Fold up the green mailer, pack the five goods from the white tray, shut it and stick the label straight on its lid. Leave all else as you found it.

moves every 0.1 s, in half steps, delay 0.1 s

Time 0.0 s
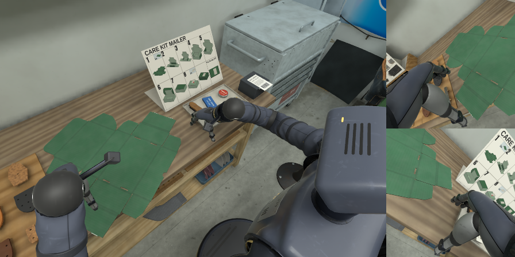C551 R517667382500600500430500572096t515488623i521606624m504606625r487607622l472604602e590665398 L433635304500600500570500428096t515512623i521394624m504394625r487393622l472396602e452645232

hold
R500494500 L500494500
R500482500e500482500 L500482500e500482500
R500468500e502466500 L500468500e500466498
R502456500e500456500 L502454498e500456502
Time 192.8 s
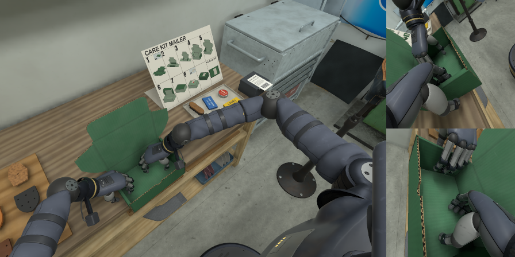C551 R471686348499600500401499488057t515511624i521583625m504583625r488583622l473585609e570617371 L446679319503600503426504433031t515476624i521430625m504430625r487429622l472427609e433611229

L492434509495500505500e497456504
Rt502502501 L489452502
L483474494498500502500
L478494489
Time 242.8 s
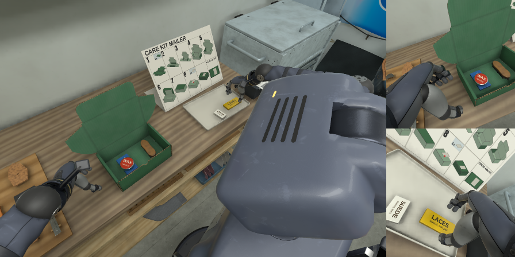C551 R559676446500600500438500579058t515510625i524584626m506583625r490540566l478539559e632604376 L429650320531591526565499424062t515492624i521415626m504415625r487414621l472412609e417591210

R500536500
R500528500
R502516500
hold
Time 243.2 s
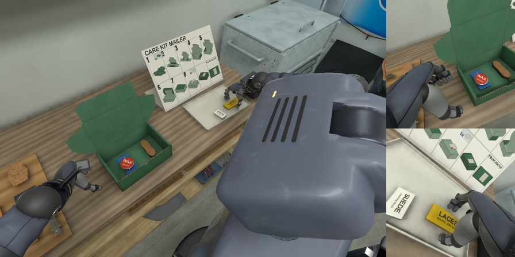C551 R559685445500600500438500578058t515510625i524584626m506583625r490540566l478539559e629605378 L429650320531591526565499424062t515492624i521415626m504415625r487414621l472412609e417591210

R500500498
Rt500504500i500496500m500496500
Ri500495500m500495500
Rt500504500i500495500m500495500
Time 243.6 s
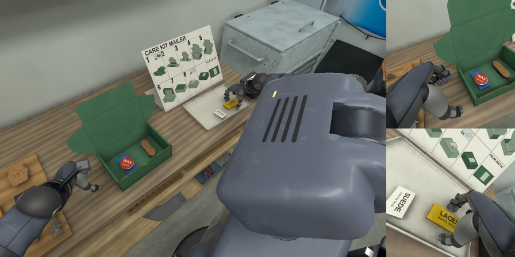C551 R559686445500600500438500578057t515511625i524583626m506583625r490540566l478539559e629605378 L429650320531591526565499424062t515492624i521415626m504415625r487414621l472412609e417591210

Rt500504500i500495500m500495500
Rt500504500i500495500m500495500
Rt500504500i500494500m500495500
Rt500504500i500494500m500495500
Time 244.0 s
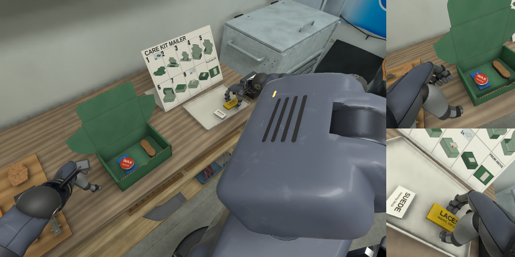C551 R559686445500600500438500578045t515516625i524576626m506576625r490540566l478539559e629605378 L429650320531591526565499424062t515492624i521415626m504415625r487414621l472412609e417591210

Rt500504500i500494500m500495500
Rt500501500i500494500m500495500
Rt500504499i500497499m500498499
Rt501513497i499495498m500496498r500500498l501500499
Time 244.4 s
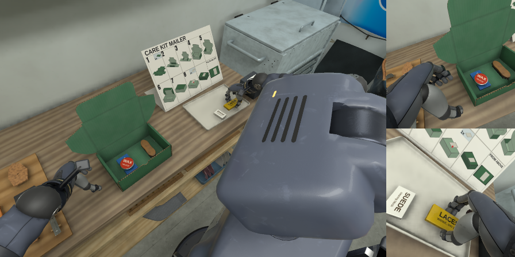C551 R559686445500600500438500578037t515518625i524570626m506570626r490540566l478539559e629605378 L429650320531591526565499424062t515492624i521415626m504415625r487414621l472412609e417591210

Rt502522495i499492498m500493497r500500497l501500497
Rt502523495i499490498m499491497r500500497
Ri499488497m499490497r500500497l501500498
Rm499489497r500500497l500500498
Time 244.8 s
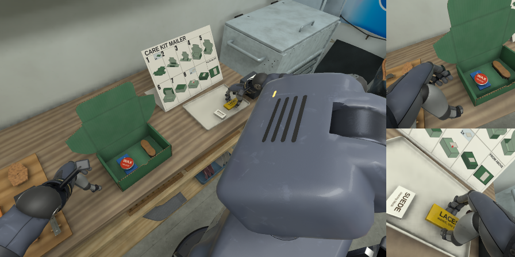C551 R559686445500600500438500578035t515521624i524570626m506570625r490540563l479540557e629605378 L429650320531591526565499424062t515492624i521415626m504415625r487414621l472412609e417591210

Ri498488497r500500497l500500498
Rr500500497l500500498
R500496500
R500478500r500501498l500501498
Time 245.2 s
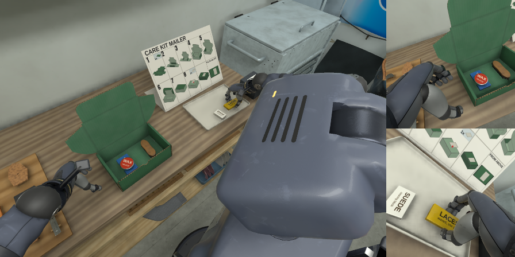C551 R559686445500600500438500578034t515520624i524570625m506570625r490540560l479540554e629605378 L429650320531591526565499424062t515492624i521415626m504415625r487414621l472412609e417591210

R500454500
R500432500
R496422497r499501498l500501498
R488432489500496500500
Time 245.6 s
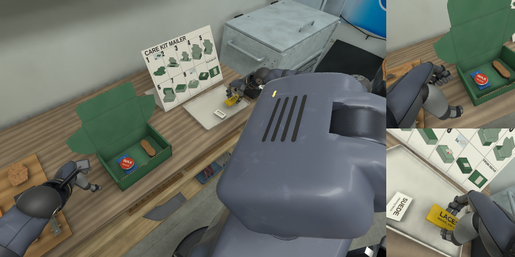C551 R559677445500600500438500578034t515520624i523570625m506570625r490541558l479541552e632604376 L429650320531591526565499424062t515492624i521415626m504415625r487414621l472412609e417591210

R475448481500488500500
R456466466500480500500t501522495r500502499
R436478454500472500500
R424486445500468500500
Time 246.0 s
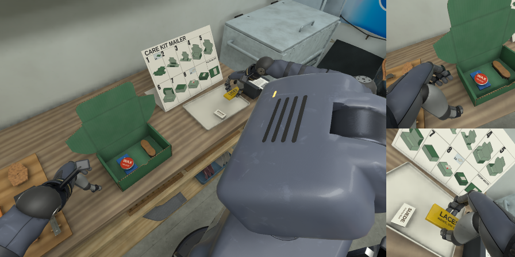C551 R554665441500600501431499573034t515520624i523570625m506570625r490542556l478541551e633603375 L429650320531591526565499424062t515492624i521415626m504415625r487414621l472412609e417591210

R421490440500466500500
R419492438498464500500
R419490438498464500500
R419490438500464500500
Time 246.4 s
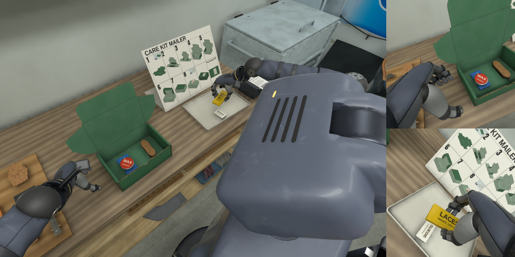C551 R537662428500600500415500553034t515520624i523569625m506570625r490543556l478541551e628603379 L429650320531591526565499424062t515492624i521415626m504415625r487414621l472412609e417591210

R418492436500464500500e456496534 Le500500498
R417492438500464502500e451494537
R418490442500464502500e445494539
R419494440498464500500e439498538
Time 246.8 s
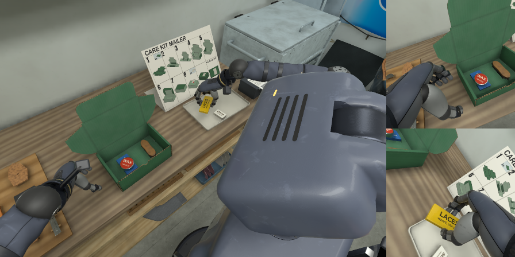C551 R519660414500600501404500528034t515520624i523569625m506570625r490543556l478541551e618603387 L429650320531591526565499424062t515492624i521415626m504415625r487414621l472412609e417591210

R419494438500464500500e433496535
R421494440500466502500e429496534
R421492440500466502500e424496529
R421496438500464500500e419498528
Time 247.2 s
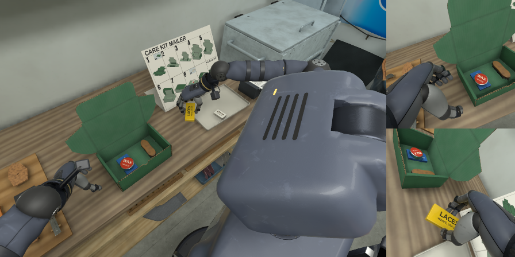C551 R501659401500600501400500501034t515520624i523569625m506570625r490543556l478541551e604602395 L429650320531591526565499424062t515492624i521415626m504415625r487414621l472412609e417591210

R419498438500464500500e413498525 Le500500498
R419500438500466500500e408502519
R421500438500464502500e408506511
R421502438500464502500e404506508
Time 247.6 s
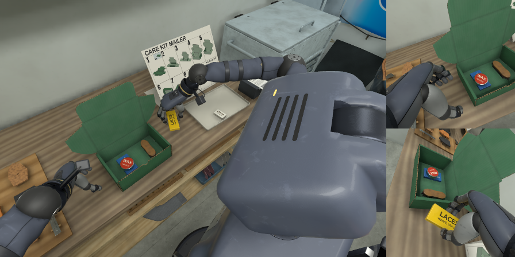C551 R483658387500600501404500474034t515520624i523569625m506570625r490543556l478541551e584602400 L429650320531591526566499424062t515492624i521415626m504415625r487414621l472412609e417591210

R419502438500466502500e402508502
R419504436500466500500e397508495
R423506439500466500500e402516488
R432508447500470502500e415518484
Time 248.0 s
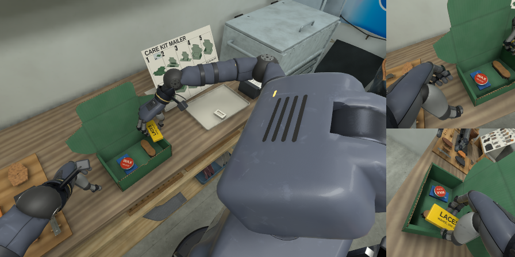C551 R465659373500600500414500449034t515520624i523569625m506570625r490543556l478541551e562603400 L429650320531591526566499424062t515492624i521415626m504415625r487414621l472412609e417591210

R446514458500476502500e426512482
R463528474500482500500e448520485
R479542485500490500500e468524489
R493568494
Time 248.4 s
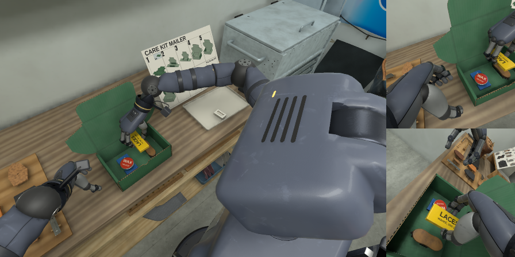C551 R453663364500600500426500433034t515520624i523569625m506570625r490543556l478541551e546607397 L429650320531591526565499424062t515492624i521415626m504415625r487414621l472412609e417591210

R500584500
R500576502
R500556500
R500540500
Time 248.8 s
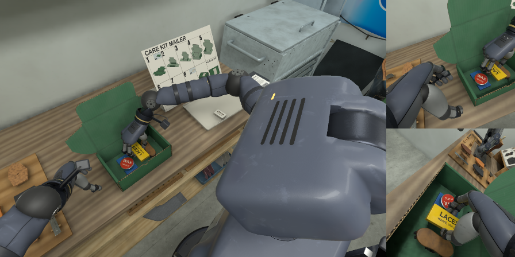C551 R452679363500600500427500432034t515520624i523569625m506570625r490543556l478541551e544616395 L429650320531591526565499424062t515492624i521415626m504415625r487414621l472412609e417592209

R502536500
R504528499
R504526499
hold
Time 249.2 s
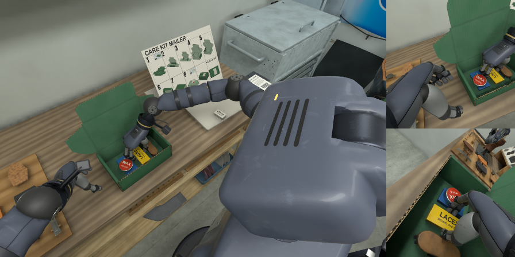C551 R452685363499600500427499432034t515520624i523569625m506569625r490543556l478541551e544620394 L429650319531591526565500424062t515492624i521415626m504415625r487414621l472412609e417592209

hold
hold
Rt502517496i499492498m500493497
Rt501506499i500497499m500497499
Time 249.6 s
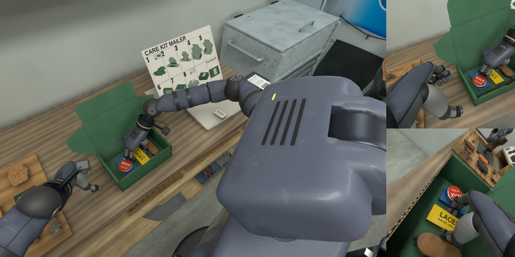C551 R452686363500600500427500432034t515520624i523569625m506569625r490543556l478541551e544620394 L429650319531591526565499424062t515492624i521415626m504415625r487414621l472412609e417592209

Rt500499500i500501500m500501500
Rt500498500i500502500m500502500
Rt500498500i500503500m500504500
Rt500497500i500504500m500504500
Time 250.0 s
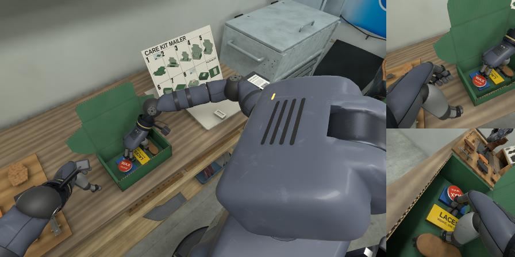C551 R452686363500600500427500432038t515517624i523570625m506570625r490543556l478541551e544620394 L429650320531591526565499424062t515492624i521415626m504415625r487414621l472412609e417592209

Rt500496500i500506500m500508500r500498504l500499504
Rt500498500i500505500m500508500r500499503l500499503
Rm501507500r500498506l501498505
Rl500500503
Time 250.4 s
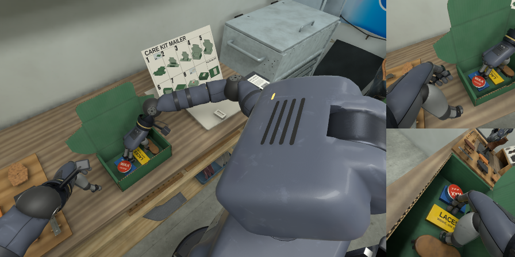C551 R452686363500600500427500432048t515514624i523576625m506578625r490542558l478541553e544620394 L429650320531591526565499424062t515492624i521415626m504415625r487414621l472412609e417592209

R500496500l500500503
R500478500m500500501r500500502l500500503
R500454500t500502500m500498501r500500502l500500502
R500426500m500497500r500500502l501500501
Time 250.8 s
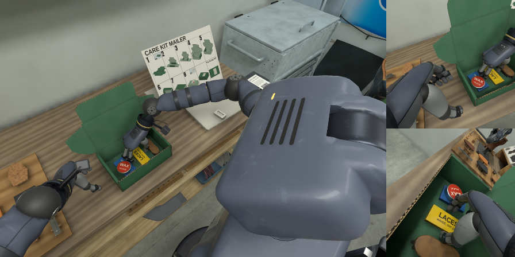C551 R452684363500600500427500432050t515514624i523577625m507581625r490540563l478540557e544619394 L429650320531591526565499424062t515492624i521415626m504415625r487414621l472412609e417592209

R502408502r500500502l501500501e506452509
R507416506r500500502e511456508
R516436512500498500500l500499501e521470508
R534460522e538482512
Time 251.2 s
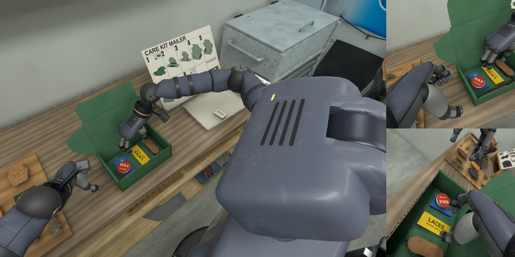C551 R452666364500600500427500432047t515516624i523577625m507578625r490540565l479540559e546611396 L429650320531591526565499424062t515492624i521415626m504415625r487414621l472412609e417592209

R552476534t500499500i500501500e554490515
R570486547500498500500e568494516
R582492556e581494515
R588496559
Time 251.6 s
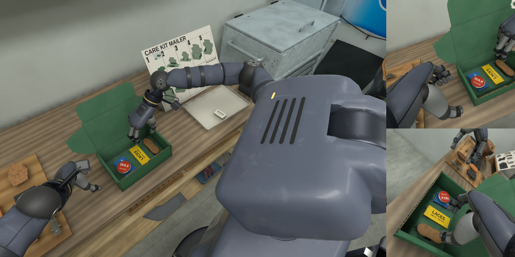C551 R463660371499600500427500431048t515515624i523578625m507578625r490540566l478539560e557608400 L429650320531591526565499424062t515492624i521415626m504415625r487414621l472412609e417592210

R587496561498498500500i500501500m500501500
R587496561498496498500
R587498561500496498500t500499500e577498496
R588500559e575496491
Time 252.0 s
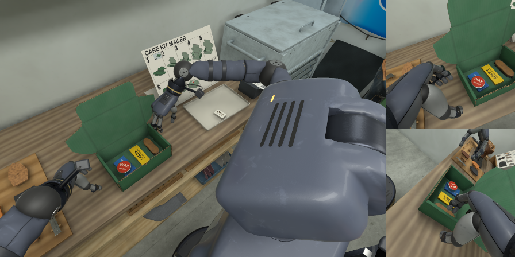C551 R482659385499600500429499430049t515515624i523579625m507579625r490540566l478539560e576608401 L429650320531591526565499424062t515492624i521415626m504415625r487414621l472412609e417592209

R588504559e572496489
R586508559500498500500
R586510559t500499500i500501500m500501500
R586512559500498498500
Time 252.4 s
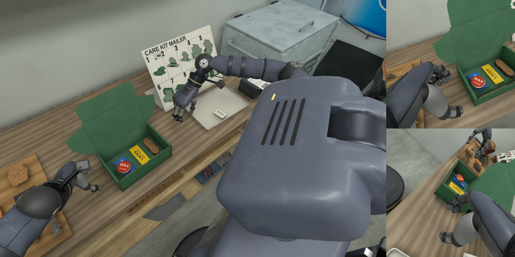C551 R501660398499600500430499429050t515514624i524579625m507579625r490540566l478539560e593608398 L429650320531591526565499424062t515492624i521415626m504415625r487414621l472412609e417592209

R586512559500496498500
R588514559
R585514561t500499500i500501500
R586514559500498498500e529494488
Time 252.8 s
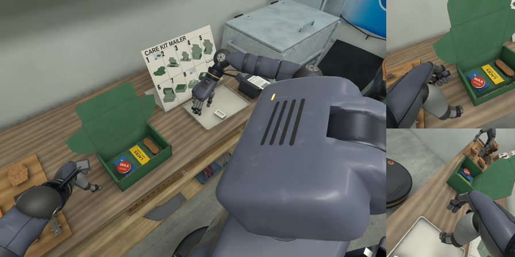C551 R520662411499600500431499428051t515514624i524580625m507580625r490540566l478539560e604609394 L429650320531591526565499424062t515492624i521415626m504415625r487414621l472412609e417592209

R582512556e522492490
R566510547500498500500
R548508533
R525504516500498498500
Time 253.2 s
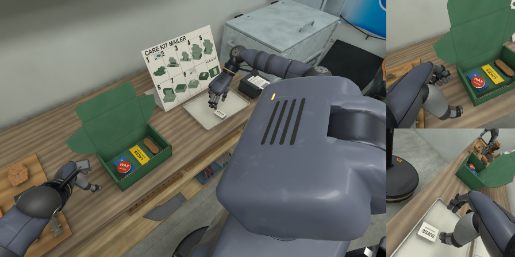C551 R538665423499600500432499427052t515513624i524581625m507580625r490540566l478539560e610608392 L429650320531591526565499424062t515492624i521415626m504415625r487414621l472412609e417592209

hold
hold
R498500500
R500502500
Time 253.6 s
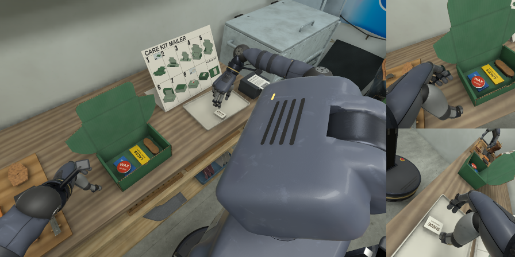C551 R541666425499600500432500426052t515513624i524581625m507580625r490540566l478539560e610608392 L429650320531591526565499424062t515492624i521415626m504415625r487414621l472412609e417592209

R500514500
R500530500500502500500
R498552500
R498566500
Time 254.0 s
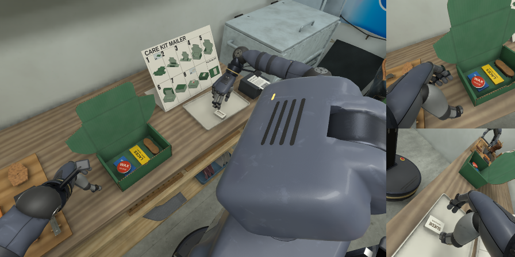C551 R541669425500600500432500427052t515513624i524581625m507580625r490540566l478539560e610609392 L429650320531591526565499424062t515492624i521415626m504415625r487414621l472412609e417592209

R500562500500500498500
R500548500
R500536500500500500500
R500526500
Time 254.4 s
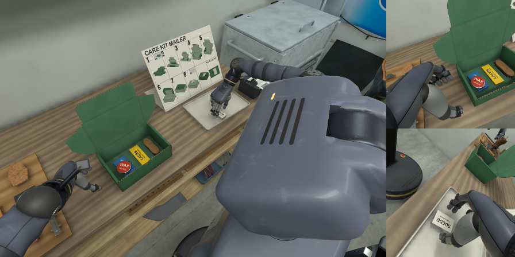C551 R541682425501600500432500427052t515513624i524581625m507580625r490540566l478539560e607612393 L429650320531591526565499424062t515492624i521415626m504415625r487414621l472412609e417592209

R502514500
R500504500
hold
Rt500505500i500496500m500496500
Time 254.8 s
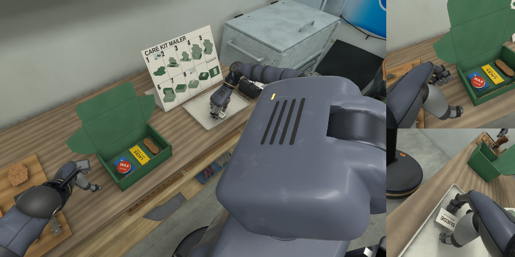C551 R541685425500600500432500427052t515513624i524581625m507580625r490540566l478539560e606613393 L429650320531591526565499424062t515492624i521415626m504415625r487414621l472412609e417592209

Ri500495500m500495500
Rt500505500i500495500m500495500
Rt500504500i500495500m500495500
Rt500504500i500495500m500495500
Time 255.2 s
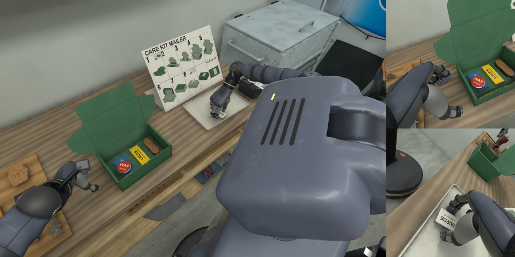C551 R541685425500600500432500427042t515518624i524575625m507575625r490540566l478539560e606613393 L429650320531591526565499424062t515492624i521415626m504415625r487414621l472412609e417592209

Rt500504500i500495500m500495500
Rt500504500i500495500m500495500
Rt500504500i500495500m500495500
Rt500499500i500498500m499500500
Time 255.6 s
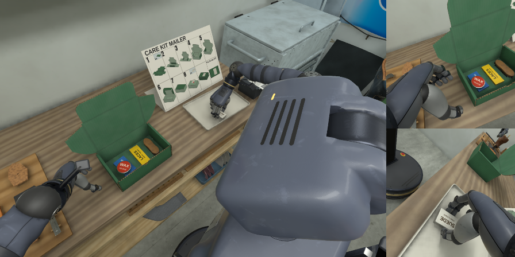C551 R541685425500600500432500427033t515522625i524569625m507569626r490540566l478539560e606613393 L429650320531591526565499424062t515492624i521415626m504415625r487414621l472412609e417592209

Rt501508498i500497499m499497498r500500499l501500499
Rt501517496i499494498m499493497r500500497l501500497
Rt502523494i499491498m500490497
Ri499490498r500500497l501500497
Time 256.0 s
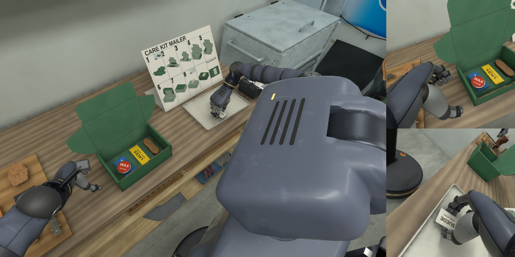C551 R541685425500600500432500427030t515523624i524569625m506569625r490540564l479539558e606613393 L429650320531591526565499424062t515492624i521415626m504415625r487414621l472412609e417592209

R500496500i499489497m500489496r500500497l501500497
R500478500r500500497
R500456500r500500497l500500498
R500434500r500500497l500500498
